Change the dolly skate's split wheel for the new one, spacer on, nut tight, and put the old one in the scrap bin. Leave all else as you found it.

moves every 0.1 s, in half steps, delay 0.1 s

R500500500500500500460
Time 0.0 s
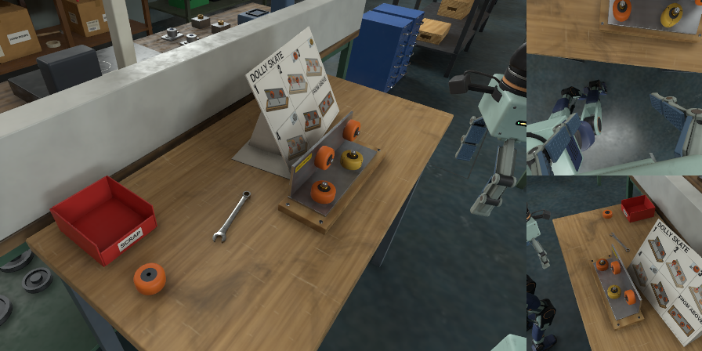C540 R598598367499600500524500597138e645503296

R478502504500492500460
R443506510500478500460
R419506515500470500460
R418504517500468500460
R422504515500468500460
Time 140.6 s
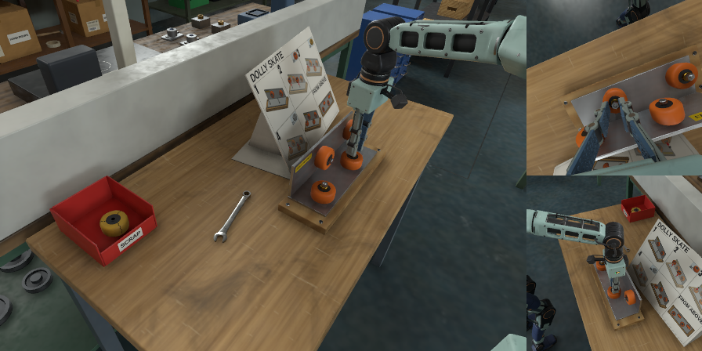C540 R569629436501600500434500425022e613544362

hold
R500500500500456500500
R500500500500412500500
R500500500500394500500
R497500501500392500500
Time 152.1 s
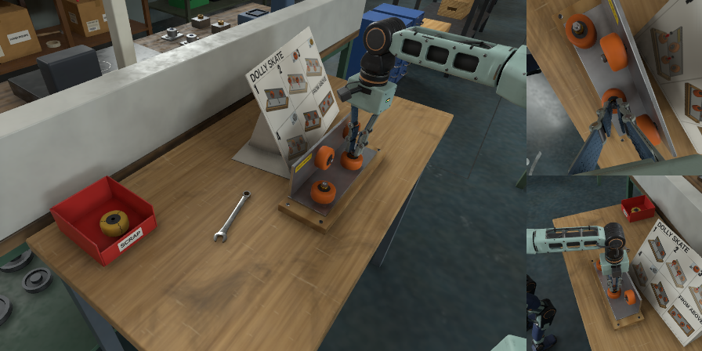C540 R568629436499600499444500583012e622557366

R499498502501618498500
R499498502500614500500
R499498502500614500500
R499498502500618500500
R499498502502616501500
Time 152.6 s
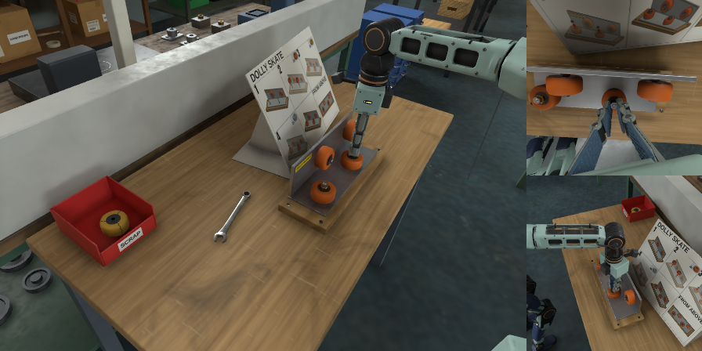C540 R568629436499600500549501587012e619553365

R499498502502616501500
R498498503500616500500
R499498504500616500500
R499500504501616498500
R499500504503618499500
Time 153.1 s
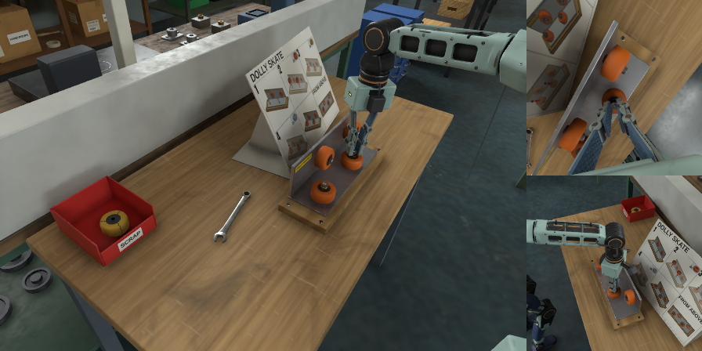C540 R568629436500600500600500497012e617550364

R499498504503616499500
R501500503502616501500
R502500504500616500500
R502500504501616498500e496494499
R502500504501616498500e504500501
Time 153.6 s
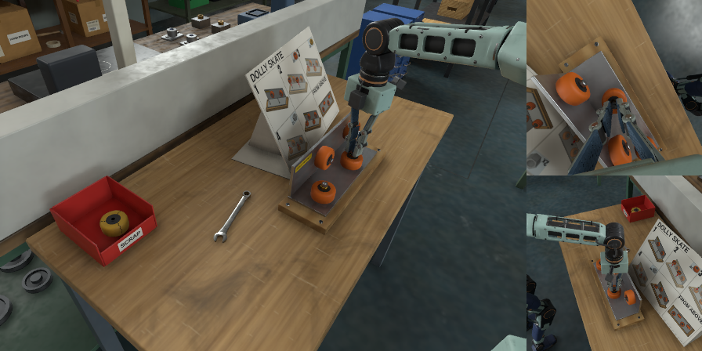C540 R568629436501600500543500410012e614546363

R502500504503614499500
R503500502500616500500e495494497
R502500501500618500500
R502498501501608498500
R502498501501568498500
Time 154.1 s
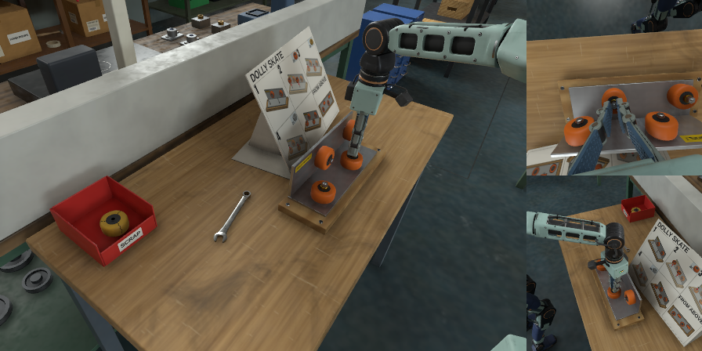C540 R568629436501600499442500418012e613544362

R502498501501524498500
R502498501500504500500
hold
R502498501500500500514
R502498501500500500509
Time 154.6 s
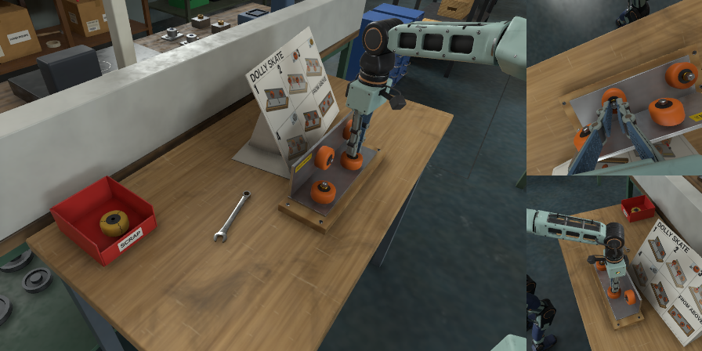C540 R568629436501600499434500425016e612544362

hold
hold
hold
hold
R501502498500454500500
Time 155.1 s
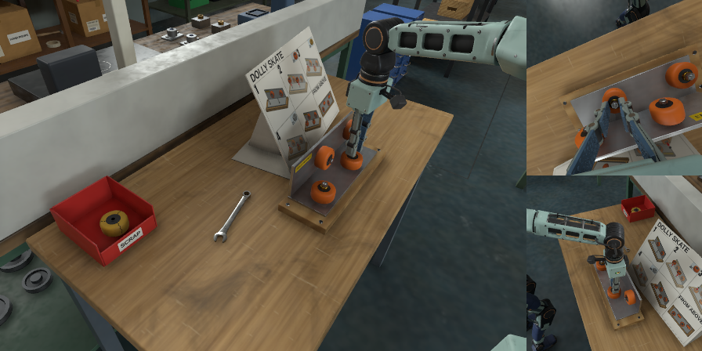C540 R568629436501600499434500425022e612544362

R501502498500410500500
R500500500500394500500
R500498500500392500500
R500500500500392500500
R502500501500394500500
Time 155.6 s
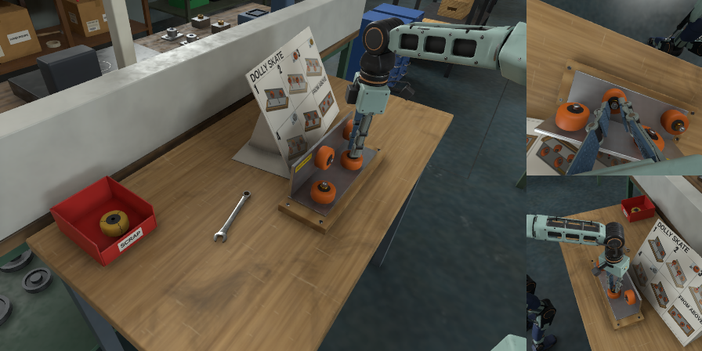C540 R569629436501600500520500402022e616548363

R502500501500392500500
R500500500500392500500
R498500499500392500500
R500500500500392500500
R500502500500394500500
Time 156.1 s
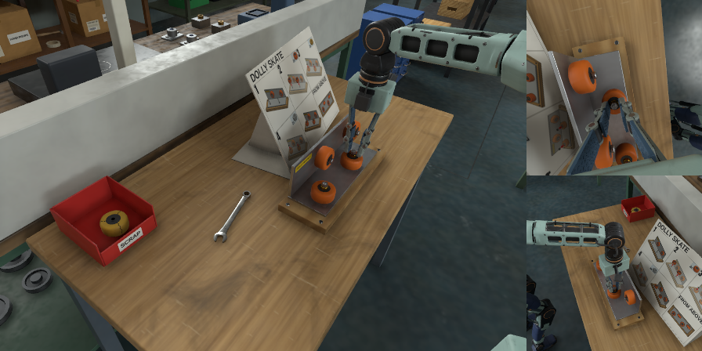C540 R569629437500600501594500465021e619552365

R499500502500394500500
R500502500500392500500
R500502500500394500500
R500500500500394500500
R500500500500394500500
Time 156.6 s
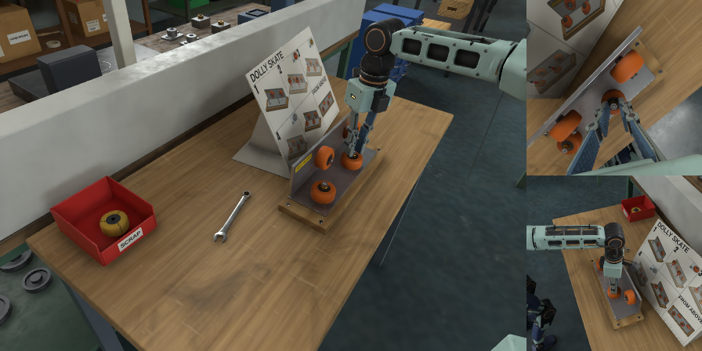C540 R568629437499600501580500560021e621556366

R500500500500392500500
R500500500500392500500
R500500500500392500500
R500500500501394498500
R500500500501392498500
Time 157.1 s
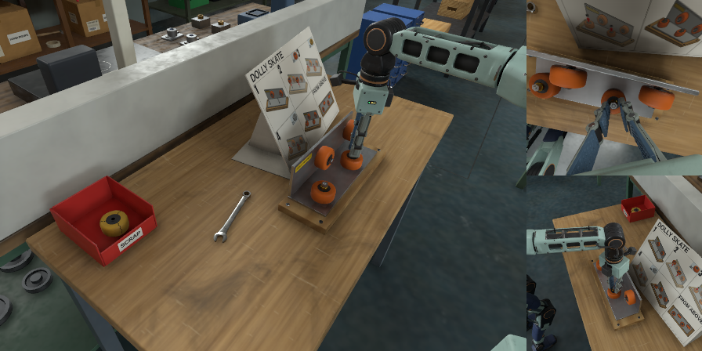C540 R568629436499600500491500600021e622559367

R498500499500394500500
R500500500500392500500
R502500501500394500500e498494499
R500500500500392500500
R499500502500400500500
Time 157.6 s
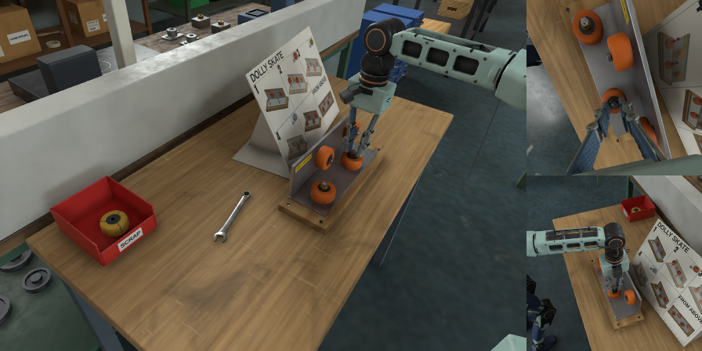C540 R568629436500600499411500546022e622560367

R500502500500438500500
R500500500500478500500
hold
hold
R500500500500502500486
hold
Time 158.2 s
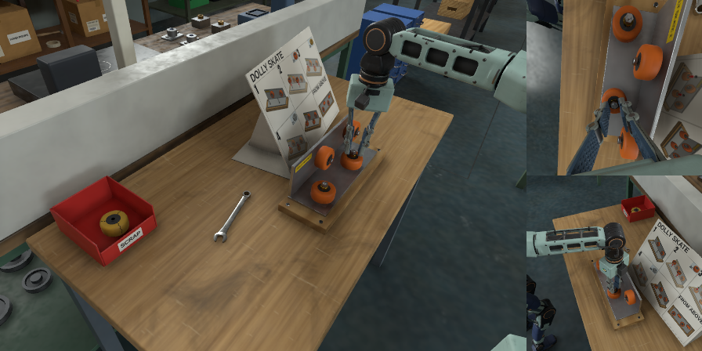C540 R568629436500600498402500520021e623561367

hold
hold
hold
hold
R500500500500548500500
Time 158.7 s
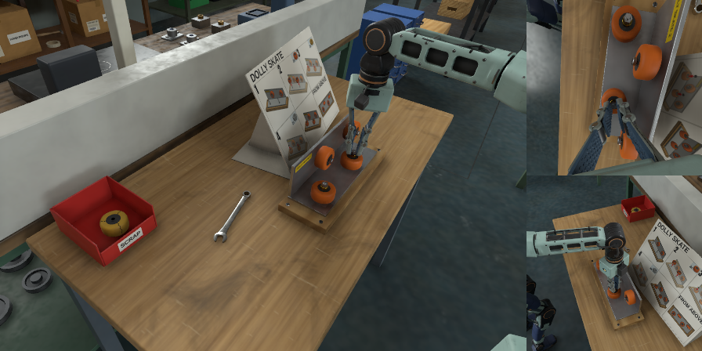C540 R568629436500600498402500520012e623561367

R498500499500596500500
R498500499500612500500
R498500499500616500500
R497500501500616500500
R497500501500618500500
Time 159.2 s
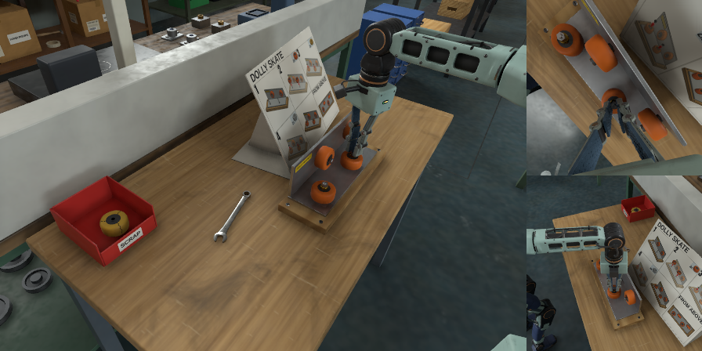C540 R568629436499600499465500593012e622557366

R497500501500616500500
R499500502500616500500
R499500502500616500500
R499498502500618500500
R498498503500618500500
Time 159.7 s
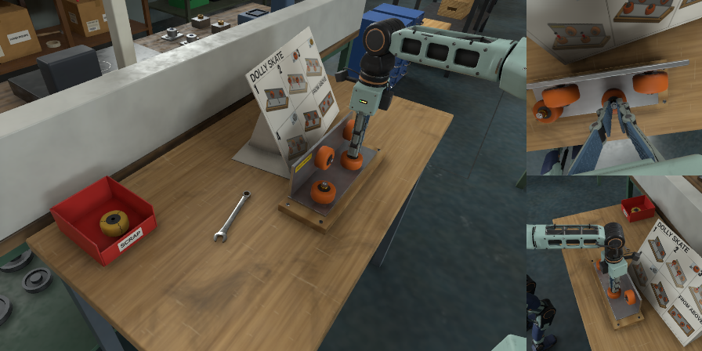C540 R568629436499600500566500575012e620553365

R499500504500616500500
R499500504502616501500
R499500504503616499500
R499500504501616498500
R502500504500618500500
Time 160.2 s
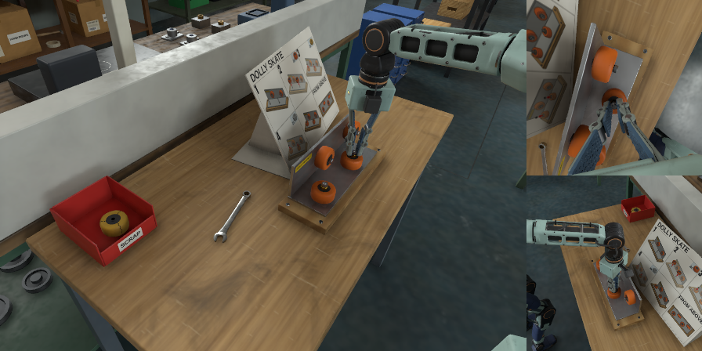C540 R568629436500600501597500476012e617549364

R502500504502616501500
R502500504501616498500
R502500504501618498500e492490497
R502500504501616498500
R503500502501616498500e499496497
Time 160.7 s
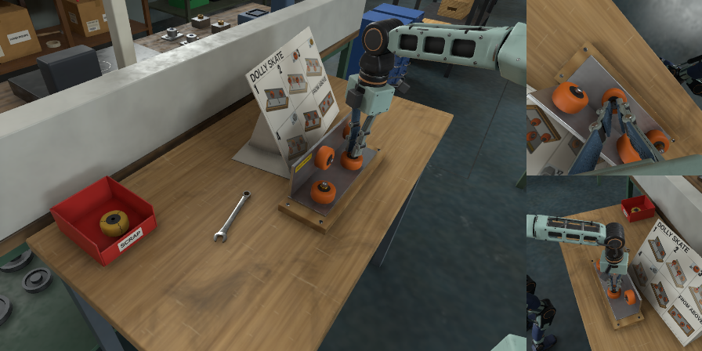C540 R568630436501600500524500403012e615546363

R503500502501618498500
R503500502500618500500
R504500501500608500500
R503500499501566498500
R503500499501524498500
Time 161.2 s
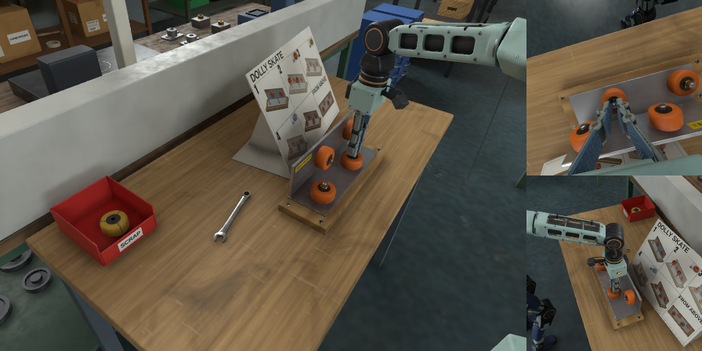C540 R568630436501600499435500424012e613544362

hold
hold
R503500499498498499514
R503500499498498499509
hold
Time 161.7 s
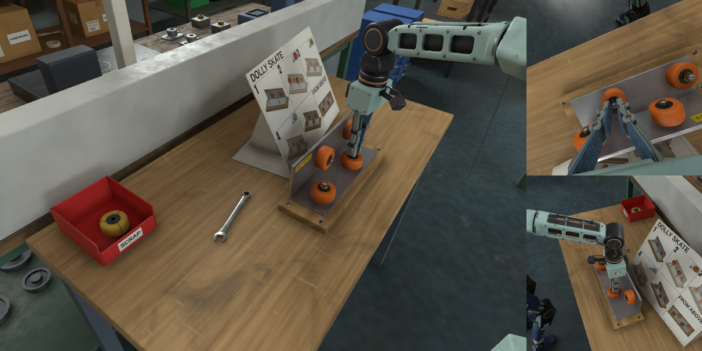C540 R569630436501600499434500425023e613544362

hold
hold
hold
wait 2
R500500500500456500500
R499500502500412500500
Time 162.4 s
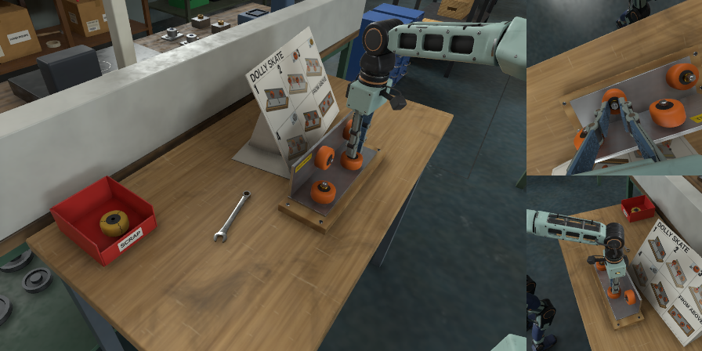C540 R568630436501600499444500417022e613545362

R499500502500394500500
R500500500500392500500
R501500498500392500500
R500498500502394501500
R500500500500392500500
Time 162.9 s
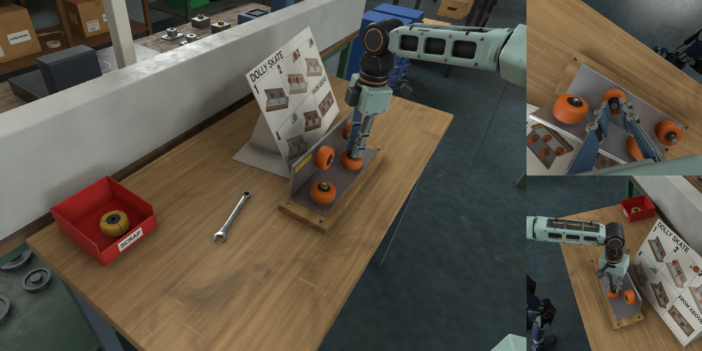C540 R569629436501600501540501408021e617548364

R500500500500392500500
R499500502500394500500
R500500500500394500500
R500500500498392499500
R500500500498392499500
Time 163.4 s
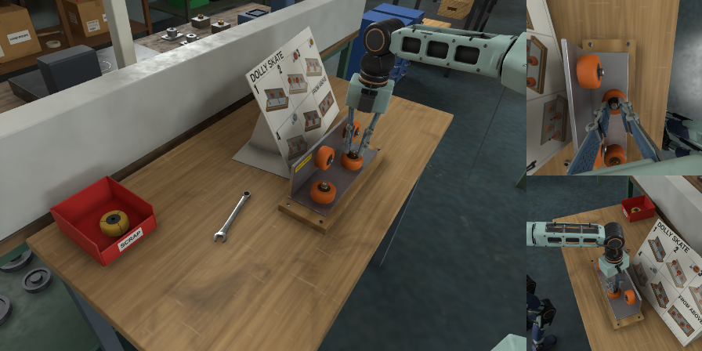C540 R568629437500600501599500485022e619552365

R500500500500394500500
R500500500500394500500
R501500498500394500500
R500502500500394500500
R502500501500392500500
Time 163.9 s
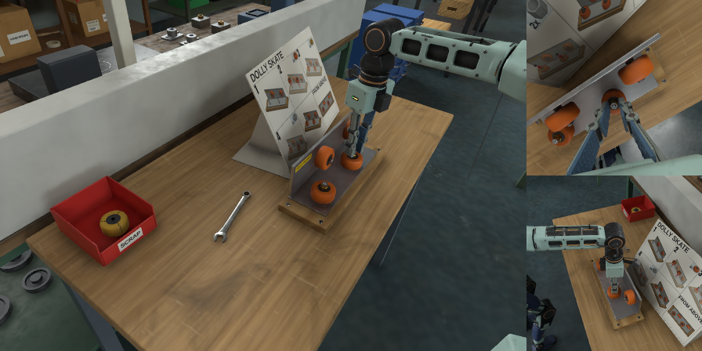C540 R568629437499600501566500575021e622556366

R500500500500392500500
R500500500500394500500
R500500500500394500500
R500500500500394500500
R500502500500392500500
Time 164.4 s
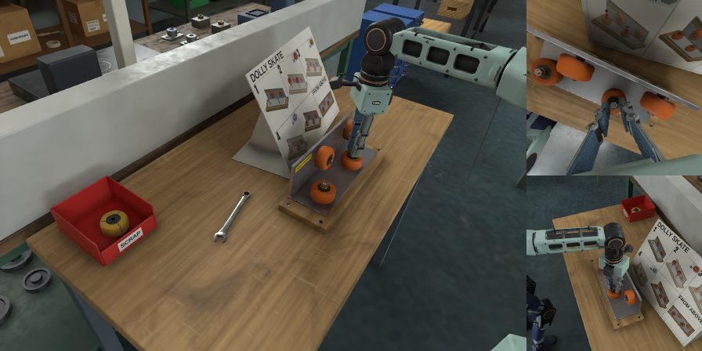C540 R568629436499600499472500596021e623559367

R500502500500392500500e498498499
R499500502500392500500
R499498502500394500500
R500500500500402500500
R500500500502438501500
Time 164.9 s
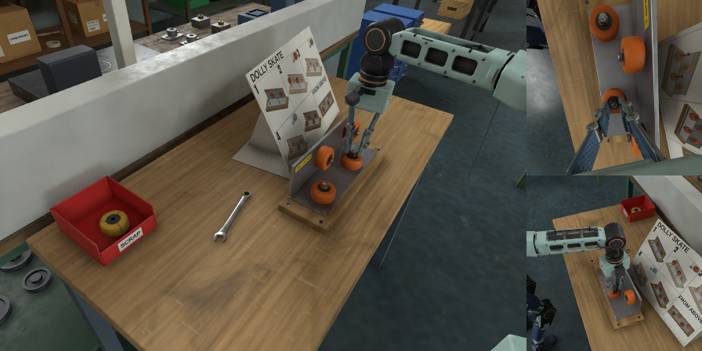C540 R568629436500600498404500530021e622561367

hold
hold
hold
R500500500500500500486
hold
hold
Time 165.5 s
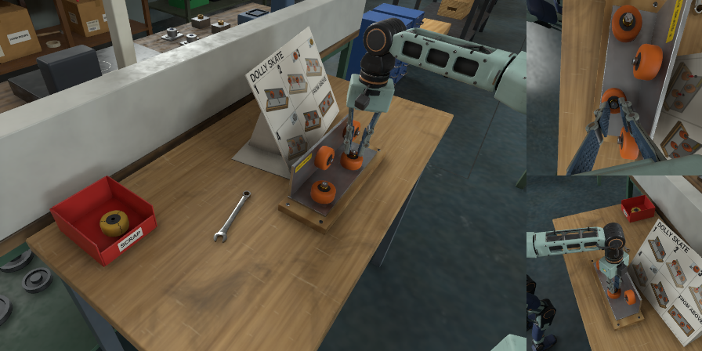C540 R568629436500600499402500519015e623561367

hold
hold
hold
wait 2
R500500500500548500500
R501500498500598500500
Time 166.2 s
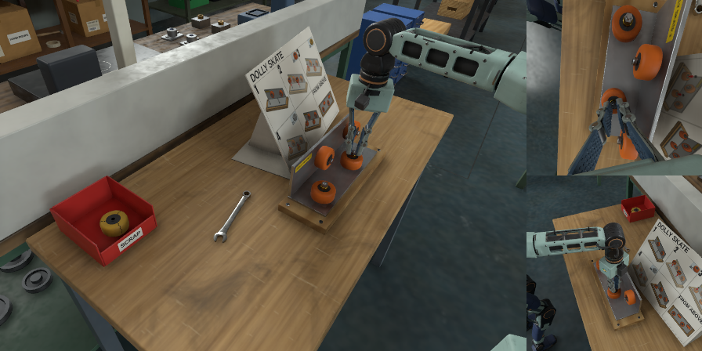C540 R568629436499600499405500532012e623561367

R500500500500616500500
R500500500498616499500
R500500500498616499500
R500500500500614500500
R499500502500614500500
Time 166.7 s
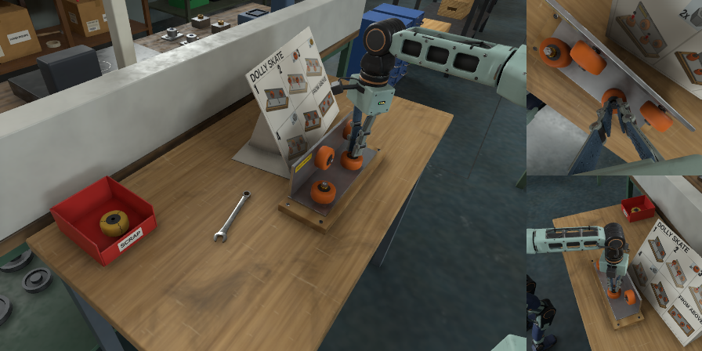C540 R568629436499600499485500599012e622557366

R499500502500616500500
R499500502500618500500
R499500502501616498500
R499500502501618498500
R501500503500616500500
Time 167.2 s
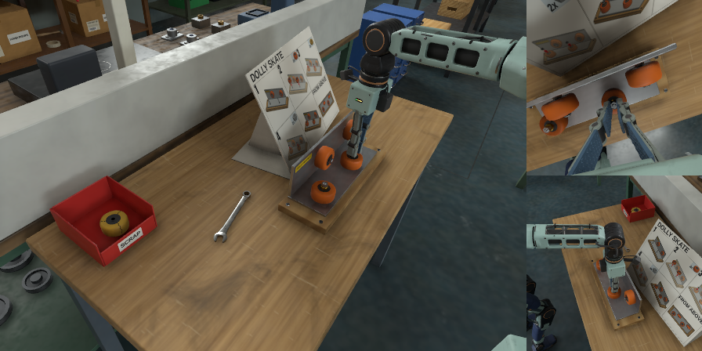C540 R568630436499600501581500559012e619553365

R501500503502616501500
R501500503502616501500
R502500504501618498500
R502500504501618498500
R502500504501616498500
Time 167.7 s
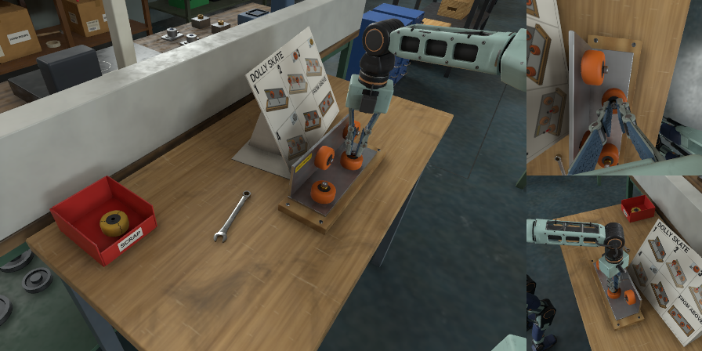C540 R568630436500600501589500455012e617549364

R502500504500614500500
R503500502500614500500
R503500502501610498500e499494497
R503500502501570498500
hold
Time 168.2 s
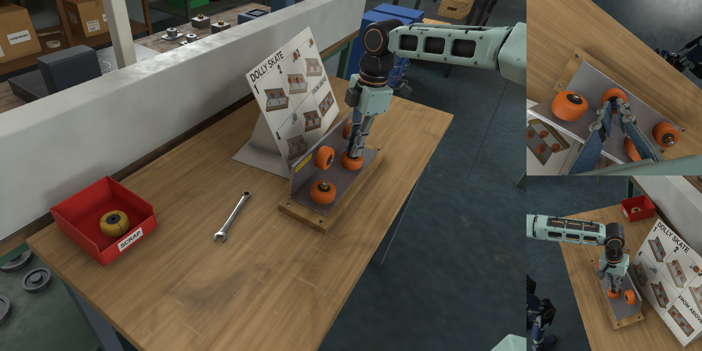C540 R568630436501600500517500401012e615547363

hold
hold
R503500502501524498500
R503500502501548498500
R503500502500556500500
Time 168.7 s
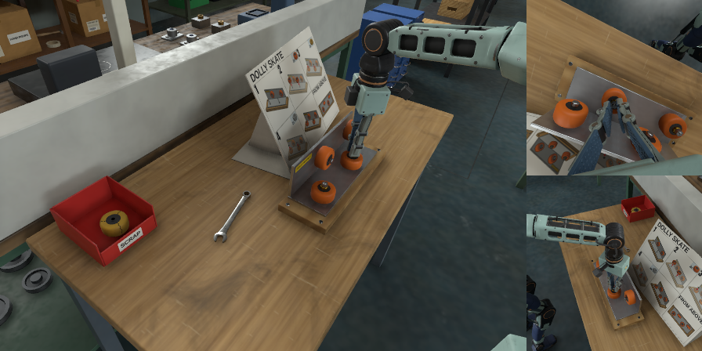C540 R568630436501600500497500400012e615546363

R504500501500554500500
R504500501501534498500
hold
hold
R504500501500524500500
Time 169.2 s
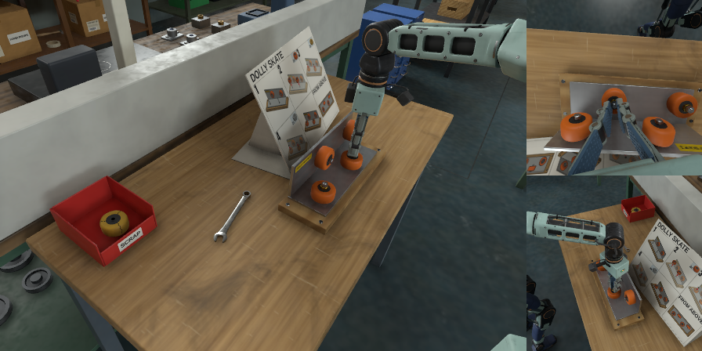C540 R568630436501600500472500404012e614545362

R504500501500548500500
R503500499498558499500
R502500501499554497500
R502500501501534498500
hold
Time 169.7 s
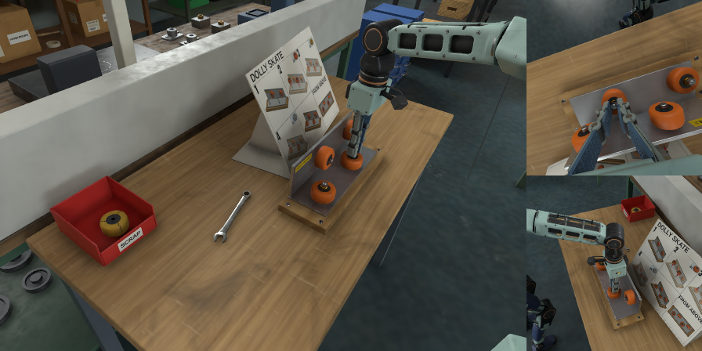C540 R568630436501600499435500424014e612543362

hold
R502500501500500500514
R502498501500500500508
hold
hold
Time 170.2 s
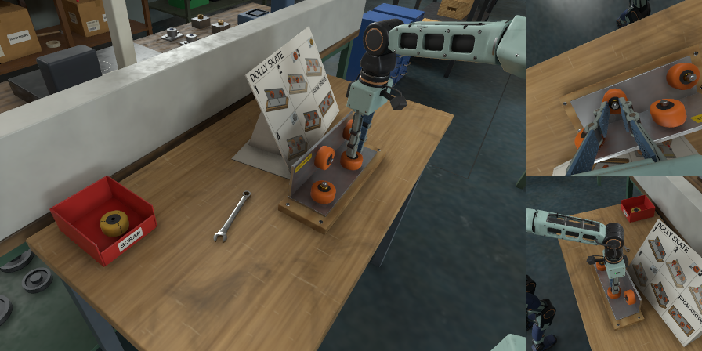C540 R569629436501600499434500425022e613543362

hold
hold
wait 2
R500476500500496500500
R499452497500490500500
R492446490500482500500
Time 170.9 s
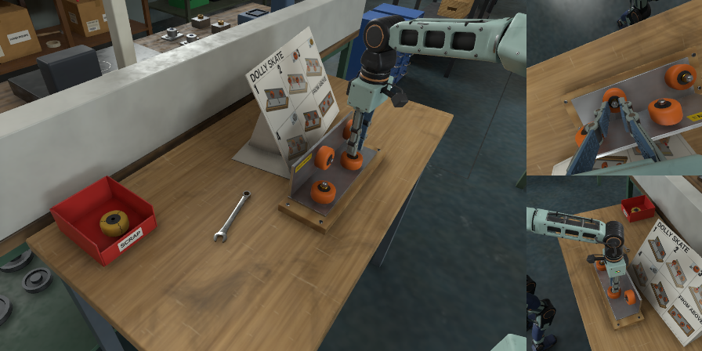C540 R568624435501600500437500423022e612541361

R486454485500474500500
R480458487500470500500
R480458487498470499500
R469470479498468499500
R457482471500468500500
